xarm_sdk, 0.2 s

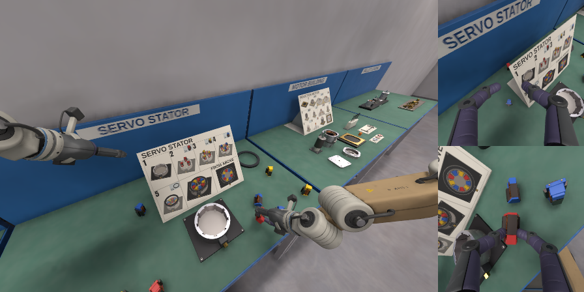R 382 -170 68, 53 28 -80, -37 -78 -51, 14, tips 0 -15 145, 0 16 146. L 442 302 336, 69 -12 -71, -17 -99 0, 36, tips 0 27 146, 0 -26 147. Base. Head -1 37. Camera 105 -1 611, 80 -2 -60, -2 -100 0
right.set_servo_cartesian([382.0, -170.1, 67.8, -147.6, -17.9, -36.3])
right.set_gripper_position(97)
right.move_thumb(0.0, -15.3, 145.1)
right.move_index(0.0, 15.8, 145.7)
left.set_servo_cartesian([441.9, 302.2, 335.7, -180.0, -44.6, -9.9])
left.set_gripper_position(243)
left.move_thumb(0.0, 26.9, 146.3)
left.move_index(0.0, -25.9, 146.6)
base.move(0.0, 0.0, 0.0)
head.move(-1.3, 36.7)

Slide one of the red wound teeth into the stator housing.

right.set_servo_cartesian([373.9, -163.3, 61.3, -146.0, -1.7, -44.7])
right.set_gripper_position(0)
right.move_thumb(0.0, 14.7, 127.1)
right.move_index(0.0, -26.1, 116.9)
left.set_servo_cartesian([441.9, 302.1, 335.6, -180.0, -44.6, -9.8])
left.move_index(0.0, -26.5, 146.6)
